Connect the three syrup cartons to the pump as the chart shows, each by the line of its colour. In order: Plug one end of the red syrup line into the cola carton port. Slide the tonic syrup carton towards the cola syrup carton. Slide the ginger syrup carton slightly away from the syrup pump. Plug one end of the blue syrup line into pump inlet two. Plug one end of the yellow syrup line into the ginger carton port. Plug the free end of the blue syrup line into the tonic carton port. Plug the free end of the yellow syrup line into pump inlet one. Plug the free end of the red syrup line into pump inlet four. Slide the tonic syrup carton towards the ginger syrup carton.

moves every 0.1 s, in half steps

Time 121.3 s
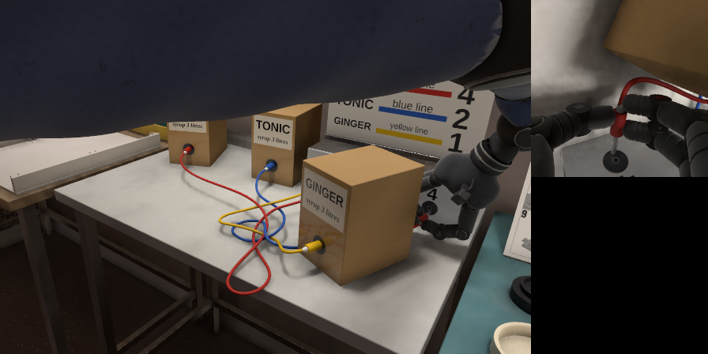C524 R577601427465586536428451548006t500484659i515512660m485514660e531497315

hold
hold
R501496506498492503500
R504494511493486505500
R505492517492486504500
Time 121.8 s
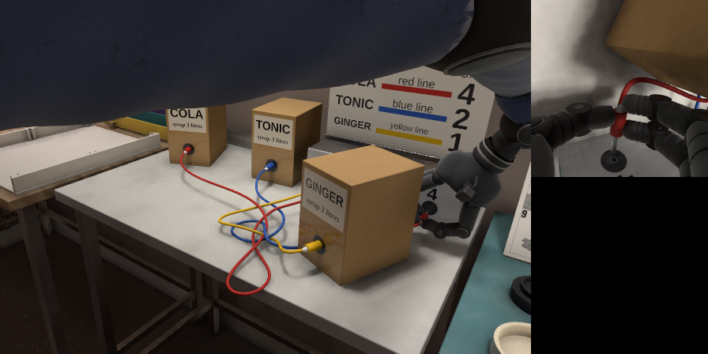C524 R578601428461586532426450545006t500484659i515512660m485514660e530496323

R503494512496490502500
R505494509497496500500t500511493m500490495
R505494509t500509495i500491496m500492496
R506494512t500510494m500491496
R503498512t500511494i500490495m500490496
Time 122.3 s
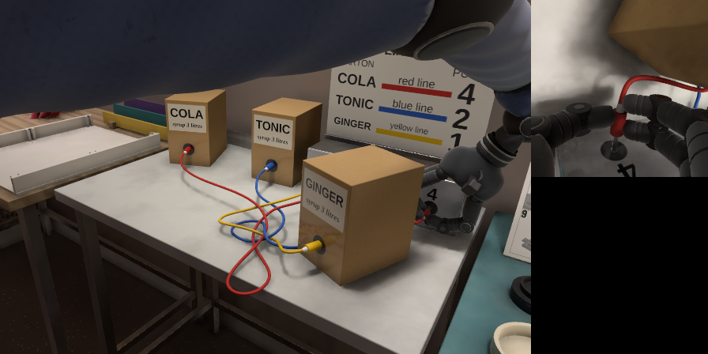C524 R581601431459586529425450543007t500484659i515512661m485514660e527495335

R500498510t500510494m500491496
Rt500511494m500490495
Rt500512493i500489494m500489495
R496498499t500513492i500488494m500489494
hold
hold
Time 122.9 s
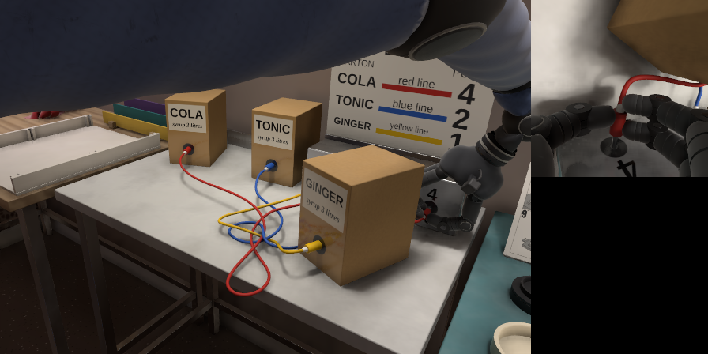C524 R581601432459587529425450544006t500484659i515512661m485514660e527495337

R496498499
R495498496
hold
Rt500512493i500490494m500490495
Rt500509495i500492496m500492496
hold
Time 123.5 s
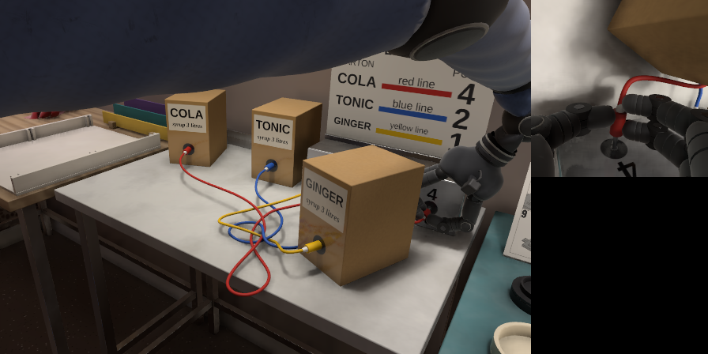C524 R581601432459587529425450544006t500484659i515512661m485514660e527495336

R498498503
R499496507
R506496515
R514498524t500510494i500491495m500491496
R516498528t500512493i500490494m500490495
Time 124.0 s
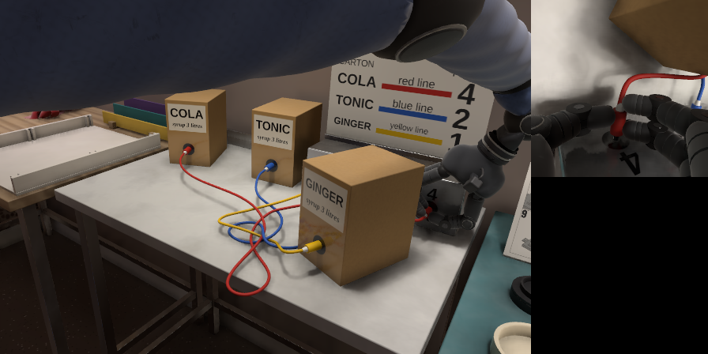C524 R583601435459586529425450544006t500485659i515512661m485514660e526497342

R513496523t500513493i500489494m500489495
R506496515t500513492m500489494
R503496510i500488494m500488494
hold
hold
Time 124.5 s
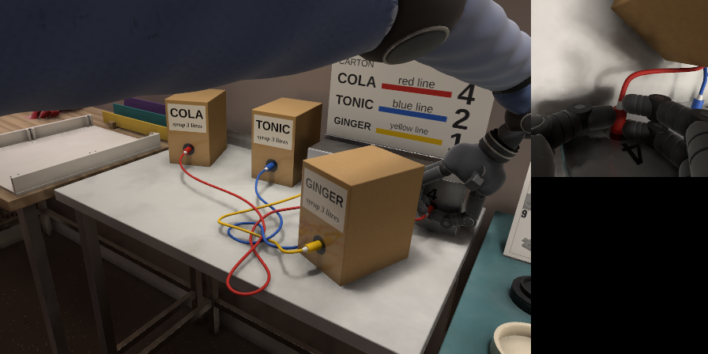C524 R584601436459587529425450543006t500485659i515512661m485514660e524498347

R499496504t500511493i500490494m500490494
R498498503500502500500t500504497i500498497m500497497
R493502502504512498500t500496500i500506499m500504499
R490502500507522495500t500492501i500509500m500507500
R490502497507522495500t500492501i500509500m500507500
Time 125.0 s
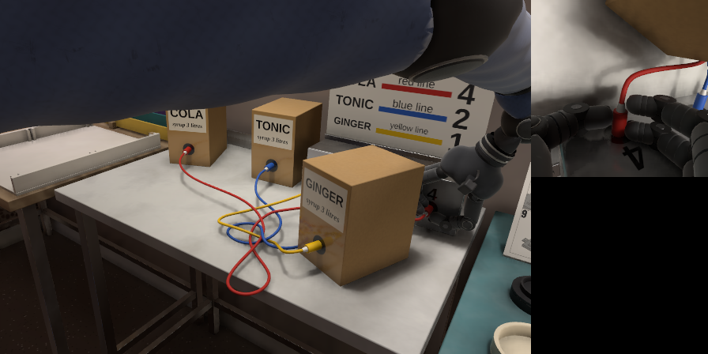C524 R584602436464586535427450548012t500482658i515516660m485517659e528500334

R486500499m500507501
R486500502t500499500i500502500
hold
Rm500499500
hold
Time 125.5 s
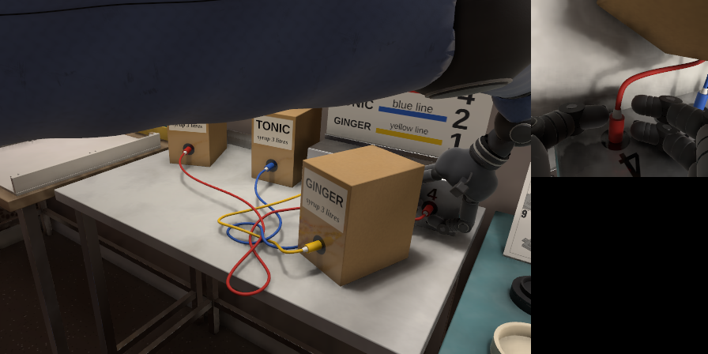C524 R582602436466586538429450550022t500477659i515521660m485523660e530501326

hold
hold
hold
R496496502
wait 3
Rt500505499i500495500m500496500
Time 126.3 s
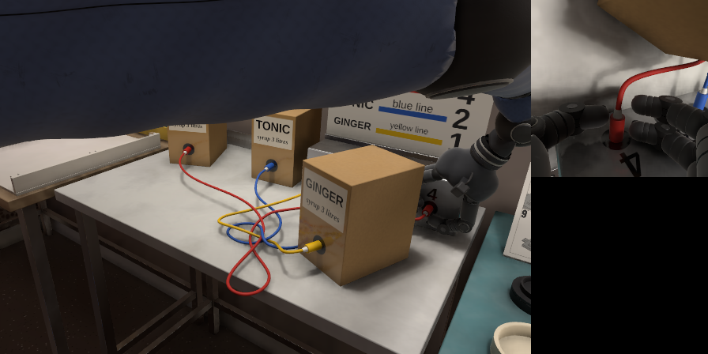C524 R582602436466586538429450550022t500477659i515521660m485522660e530501326

hold
Ri500495500m500495500
Rt500498500i500495500m500495500
Ri500495500m500496500
Ri500495500m500501500
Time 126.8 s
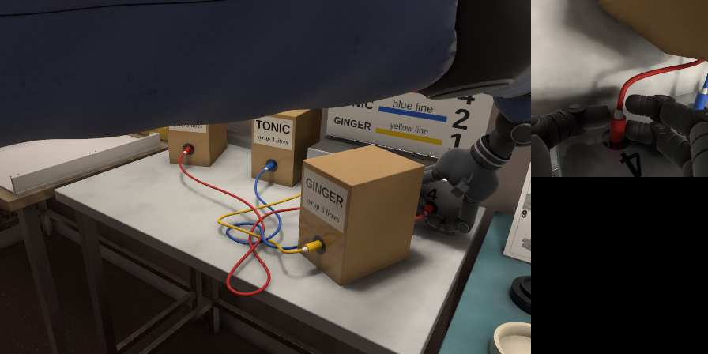C524 R582602436466586538429450550014t500479659i515514660m485516660e530501326

Ri500495500m500501500
Ri500495500
Ri500495500
Ri500495500
Ri500494500
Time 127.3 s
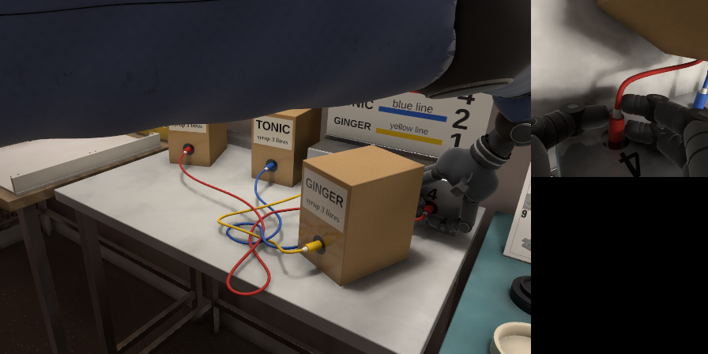C524 R582602436466586538429450550013t500478659i515509661m485517660e530501326

Rt500504499i500498499m500499500
R499498502t500509497i500495497m500495498
R500498503t500513494i500492494m500491496
R501496506t500515492i500489493m500490495
R504496511
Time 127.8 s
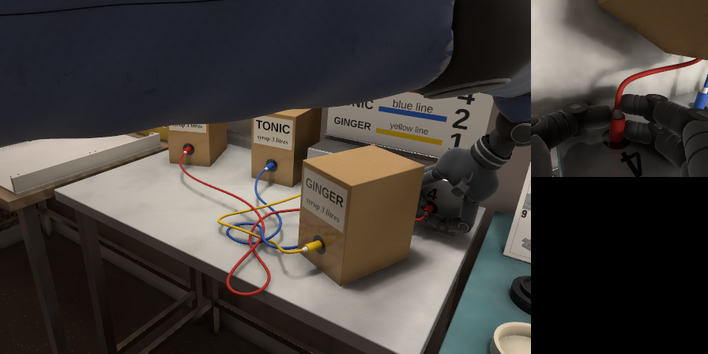C524 R583602436466586538429450551008t500481658i515508660m485514659e530501327

R504496514t500513493i500489494m500491496
hold
hold
R501496506t500509498i500493499m500495500
R499496502t500486516i500520517m500519517
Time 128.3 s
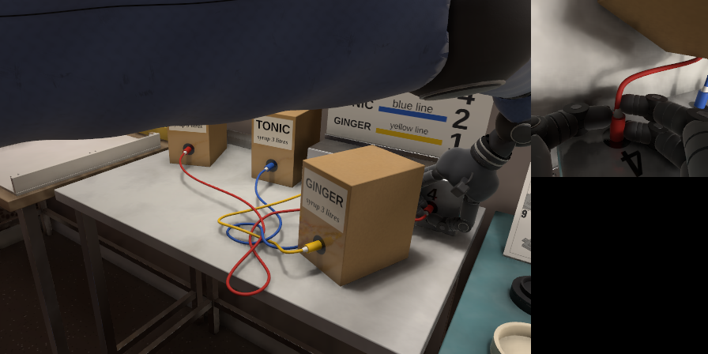C524 R583602436467586538430450551008t500482659i515508660m485514659e530502327

R497496500t500451522i500562522m500557522
Rt500434516i500575515m500566517
R493494502500500500500t500445504m500565502
R494496498t500454496i500530495m500549490
R500494484t500455491m500534487
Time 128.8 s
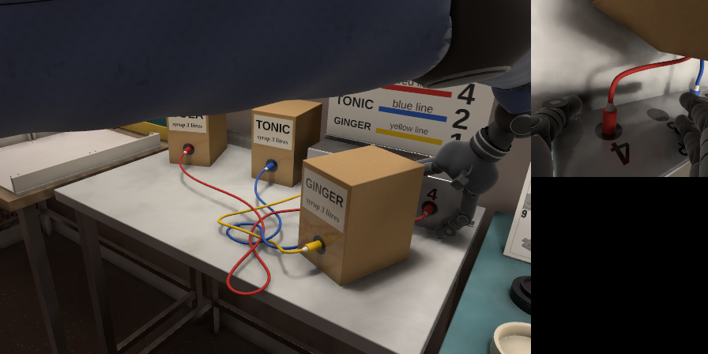C524 R582598437468587538428451550125t500439683i515584680m485588679e530499327

R503478474t500456487i500505498m500520490
R496442466497500500500t500463486m500499500
R486402469496498499500m500487506
R472370480494498495500t500506503m500485507e486416489
R458368498491496493500t500515507m500490504
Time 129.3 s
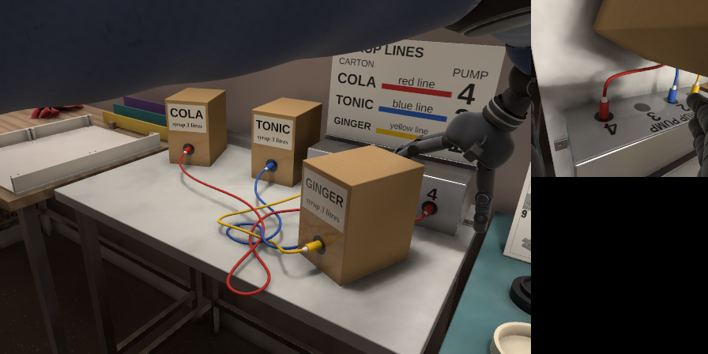C524 R581581430469589535427455551152t500393669i515589678m485594676e529486318

R448378517486496489500t500516507
R439396538484494488500
R428412558484494488500
R421422570483494486500e451414584
R417436582483494486500e444418596
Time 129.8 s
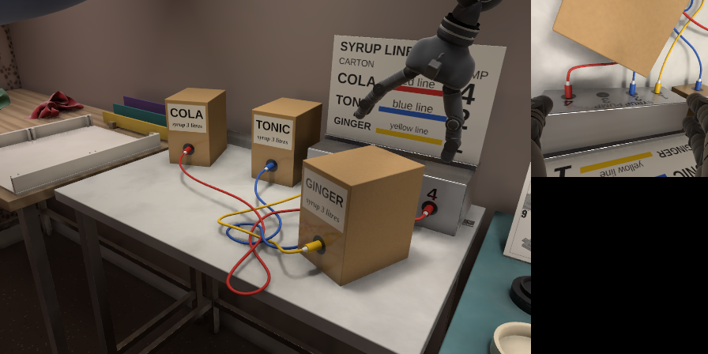C524 R565555440479595522421470553152t500410676i515589678m485589678e520464328

R415446588486494486500e446442603
R418462591487496487500e451466604
R421468593489496488500e440462608
R421476596490496490500e431460613
R420484598490496490500
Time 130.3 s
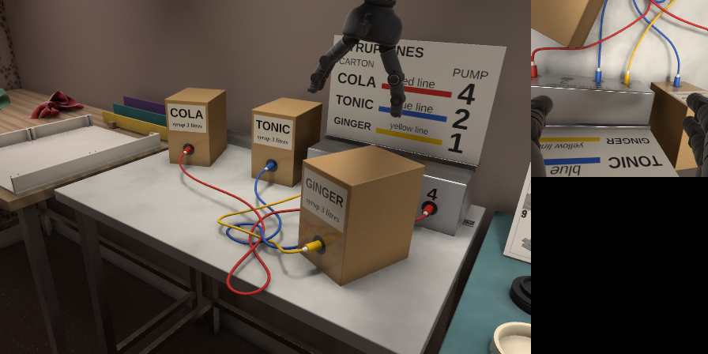C524 R545545465489599510416485552152t500410676i515589678m485589678e504449355

R422492602493496489500
R427498605493496489500
R433506607493498492500
R435512607495498493500
R442518602495498493500e413544623
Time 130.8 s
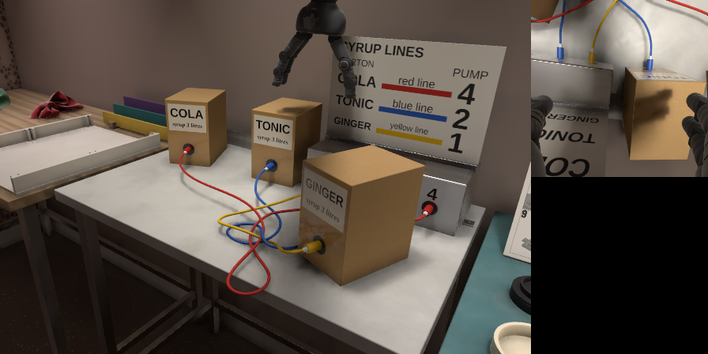C524 R527546493496600503414495551152t500410676i515589678m485589678e485452387

R446522597498498493500e409548622
R452524590498498493500e409554609
R462524577e416556597
R472518554500500497500e438548568
R484516530500500497500
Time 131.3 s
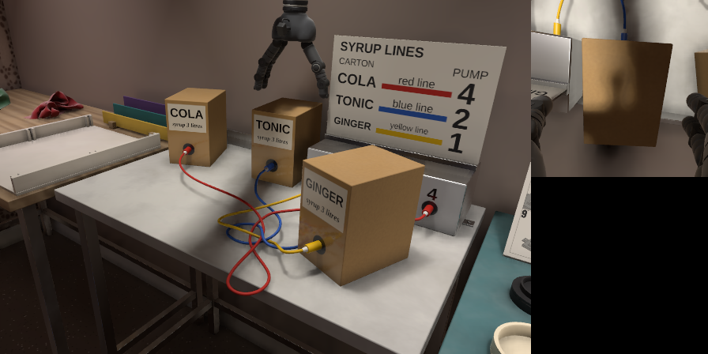C524 R516552515500600500413500550152t500410676i515589678m485589678e463463412

R493510509
hold
hold
hold
hold
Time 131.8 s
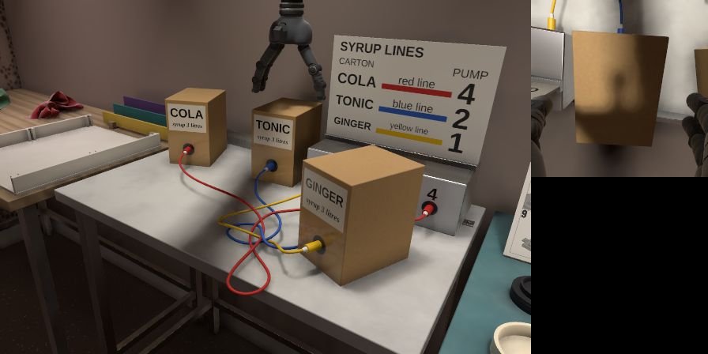C524 R516554517500600500413500550152t500410676i515589678m485589678e462465414

R498500496
R499500494
hold
hold
hold
